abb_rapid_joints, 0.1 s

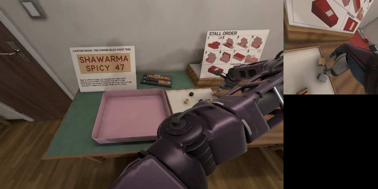R joints 52 125 -109 74 98 -28 58, -7 -730 71, 1 8 -100, -18 -98 -8, 26, tips 13 13 104, 12 66 105, 5 36 63, -8 33 55, -18 33 50. Torso joints 604. Base. Head -49 49. Camera 99 -63 523, 43 -50 -75, -76 -65 0
MoveAbsJ [52.1,124.7,-109.4,73.9,97.9,-28.0,58.1], vmax, fine, tool0;
g_MoveTo 26.1;
Set_thumb [12.6,12.6,104.2];
Set_index [12.4,66.3,105.5];
Set_middle [5.3,36.3,62.7];
Set_ring [-8.1,33.3,55.0];
Set_little [-17.6,33.1,49.6];
Set_torso [604.3];
Set_base [0.0,0.0,0.0];
Set_head [-49.3,48.6];

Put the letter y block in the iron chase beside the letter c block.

MoveAbsJ [60.0,125.6,-108.8,71.0,101.5,-31.6,31.8], vmax, fine, tool0;
Set_thumb [12.8,12.1,103.9];
Set_index [13.3,66.7,105.1];
Set_middle [5.3,36.3,62.8];
Set_little [-17.3,33.1,49.5];
Set_base [-0.1,-0.1,0.0];
Set_head [-49.1,48.6];
